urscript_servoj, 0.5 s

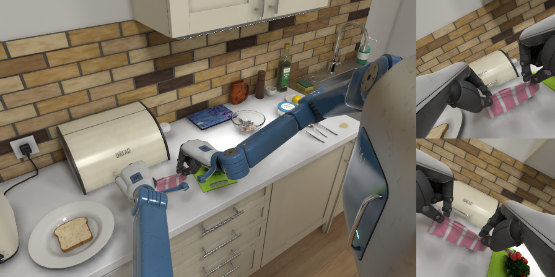R joints 13 57 -47 125 -21 -87 104, 645 -401 1003, 49 -17 -86, 63 -61 48, 0, tips 13 56 176, 29 67 177, 9 64 89, -14 61 79, -31 59 72. L joints 53 10 -79 81 24 -24 45, 748 -295 1005, 18 -49 -85, -63 61 -48, 0, tips 22 -54 178, 28 -73 179, 9 -64 89, -14 -61 80, -31 -59 72. Torso joints 568. Camera 370 439 1765, 16 -80 -58, -98 -19 -2
servoj([0.2295, 0.9884, -0.8223, 2.1828, -0.3692, -1.5103, 1.8091]) # right
rq_move(255) # right
set_thumb([0.013, 0.056, 0.176]) # right
set_index([0.029, 0.067, 0.177]) # right
set_middle([0.009, 0.064, 0.089]) # right
set_ring([-0.014, 0.061, 0.079]) # right
set_little([-0.031, 0.059, 0.072]) # right
servoj([0.9287, 0.1801, -1.3734, 1.4161, 0.4197, -0.4190, 0.7846]) # left
rq_move(255) # left
set_thumb([0.022, -0.054, 0.178]) # left
set_index([0.028, -0.073, 0.179]) # left
set_middle([0.009, -0.064, 0.089]) # left
set_ring([-0.014, -0.061, 0.080]) # left
set_little([-0.031, -0.059, 0.072]) # left
set_torso([0.568])

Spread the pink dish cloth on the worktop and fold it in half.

servoj([0.1866, 0.9418, -0.8754, 2.1890, -0.4153, -1.5431, 1.8481]) # right
set_thumb([0.023, 0.073, 0.171]) # right
set_index([0.027, 0.054, 0.171]) # right
set_middle([0.010, 0.064, 0.089]) # right
set_ring([-0.015, 0.061, 0.079]) # right
set_little([-0.031, 0.059, 0.071]) # right
servoj([0.8747, 0.2461, -1.3894, 1.4936, 0.3830, -0.4490, 0.8068]) # left
set_thumb([0.023, -0.078, 0.169]) # left
set_index([0.028, -0.049, 0.169]) # left
set_middle([0.010, -0.063, 0.090]) # left
set_ring([-0.014, -0.061, 0.079]) # left
set_little([-0.030, -0.059, 0.072]) # left
